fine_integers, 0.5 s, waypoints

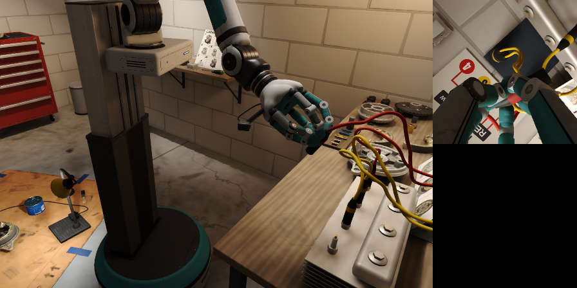R 675 -410 322, 77 -45 -45, 52 86 2, 19, tips 0 -5 144, 9 -5 149, 12 22 144, -12 20 145, -9 -3 145. Base. Camera 628 -977 586, -25 84 -48, 96 29 2
67458,-41035,32223,5617,19697,-3194,1908,0,-461,14408,921,-518,14851,1215,2193,14440,-1175,1971,14499,-940,-343,14479,0,0,0

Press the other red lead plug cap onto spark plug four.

71552,-48620,23118,3417,16019,-2949,1734,0,2040,12307,-3079,1177,10752,134,-1426,12045,515,-1524,11605,2549,796,11172,-7,-4,0
